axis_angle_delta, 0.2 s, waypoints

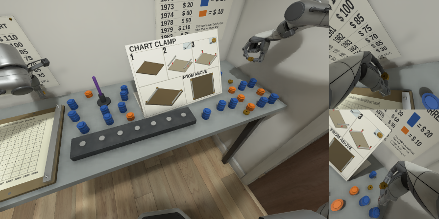R 707 -484 937, 1 -1 -100, 87 49 0, 9, tips 17 33 122, 18 68 124, 7 48 68, -11 47 60. L 663 469 859, 0 1 -100, -74 -68 0, 10, tips 17 -32 122, 18 -68 124, 7 -49 67, -11 -46 60. Base. Camera 134 -9 1274, 67 -8 -74, -12 -99 0

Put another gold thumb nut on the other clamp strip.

right position: 0.0 0.0 0.0; rotation: 0.41 0.89 0.18 0.3; gripper: 0.0; thumb: 0.1 1.1 -0.3; index: 0.2 -1.1 -0.4; middle: 0.0 0.0 0.0; ring: 0.0 0.0 0.0
left position: -0.9 2.2 0.0; rotation: -0.06 0.01 -1.00 8.5; gripper: 0.0; thumb: 0.1 -1.1 -0.3; index: 0.2 1.1 -0.5; middle: 0.0 0.1 0.1; ring: 0.0 0.0 0.1
